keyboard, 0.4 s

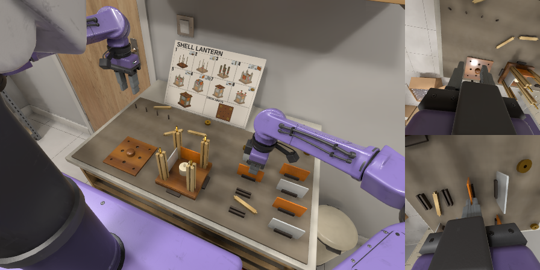R 192 562 398, 0 100 0, 41 0 91, 2. L -246 408 630, 0 100 0, 92 0 -40, 40. Base. Camera 626, 2 71 70, 100 -3 0

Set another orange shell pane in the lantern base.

R> a1 r15 s1 x2
